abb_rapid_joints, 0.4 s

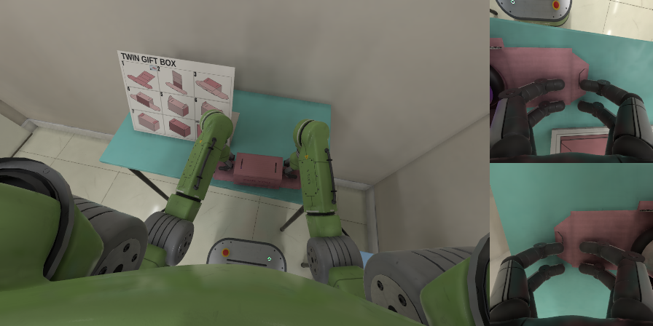R joints -11 -28 66 69 119 139 45, 428 -161 822, 0 -13 -99, 0 99 -13, 20, tips 18 -17 130, 18 19 131, -18 18 131, -18 -18 131. L joints -11 -36 80 57 39 -128 -35, 428 162 820, 1 12 -99, 0 99 12, 19, tips 18 19 130, 18 -17 130, -18 -17 130, -18 18 130. Torso joints 688. Base. Camera 93 8 1515, 46 6 -89, 13 -99 0
T_ROB_R: MoveAbsJ [-11.1,-28.0,66.1,69.2,119.1,139.2,45.3], vmax, fine, tool0;
T_ROB_R: g_MoveTo 20.0;
T_ROB_R: Set_thumb [18.4,-17.1,129.8];
T_ROB_R: Set_index [18.4,18.9,131.3];
T_ROB_R: Set_middle [-18.4,18.5,131.3];
T_ROB_R: Set_ring [-18.4,-18.0,130.6];
T_ROB_L: MoveAbsJ [-10.7,-35.5,80.2,57.0,39.1,-128.4,-34.9], vmax, fine, tool0;
T_ROB_L: g_MoveTo 19.3;
T_ROB_L: Set_thumb [18.4,18.5,130.4];
T_ROB_L: Set_index [18.4,-16.8,129.7];
T_ROB_L: Set_middle [-18.4,-16.7,130.0];
T_ROB_L: Set_ring [-18.4,17.6,130.3];
Set_torso [688.2];
Set_base [0.0,0.0,0.0];

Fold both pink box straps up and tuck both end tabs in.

T_ROB_R: MoveAbsJ [-5.3,-29.4,67.6,70.4,122.9,140.4,39.9], vmax, fine, tool0;
T_ROB_R: g_MoveTo 21.3;
T_ROB_R: Set_thumb [18.4,-16.0,129.6];
T_ROB_R: Set_index [18.4,20.7,132.5];
T_ROB_R: Set_middle [-18.4,19.4,131.2];
T_ROB_R: Set_ring [-18.4,-18.2,130.7];
T_ROB_L: MoveAbsJ [-4.9,-37.2,82.3,58.0,44.2,-129.6,-39.0], vmax, fine, tool0;
T_ROB_L: g_MoveTo 27.1;
T_ROB_L: Set_thumb [18.4,18.8,130.6];
T_ROB_L: Set_index [18.4,-23.8,133.7];
T_ROB_L: Set_middle [-18.4,-22.9,133.4];
T_ROB_L: Set_ring [-18.4,17.9,130.4];
